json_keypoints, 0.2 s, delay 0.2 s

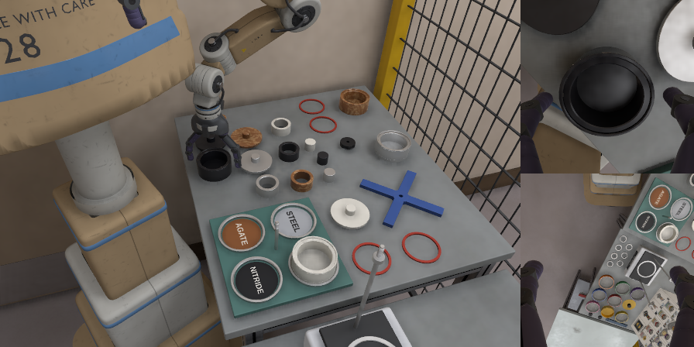R 282 -35 586, 0 0 -100, 0 100 0, 126, tips 0 -74 146, 0 74 147. L -36 288 40, -1 0 -100, 79 61 0, 114, tips 0 66 146, 0 -65 147. Base. Camera 660 -111 740, -57 45 -69, 63 78 -1
{"right": {"points": [281.8, -34.8, 705.7, 281.5, -108.1, 585.9, 281.5, 38.0, 585.6], "thumb": [0.0, -74.4, 146.1], "index": [0.0, 73.6, 146.7]}, "left": {"points": [-35.2, 288.0, 159.7, 17.1, 329.5, 39.5, -88.8, 246.9, 39.9], "thumb": [0.0, 65.9, 146.1], "index": [0.0, -65.0, 147.0]}, "base": [0.0, 0.0, 0.000]}

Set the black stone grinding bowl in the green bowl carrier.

{"right": {"points": [281.8, -34.8, 705.6, 281.7, -108.0, 585.7, 281.7, 38.1, 585.5]}, "left": {"points": [-35.3, 288.0, 159.8, 11.9, 325.4, 39.6, -83.9, 250.9, 40.1], "thumb": [0.0, 63.6, 146.2], "index": [0.0, -55.1, 146.9]}}
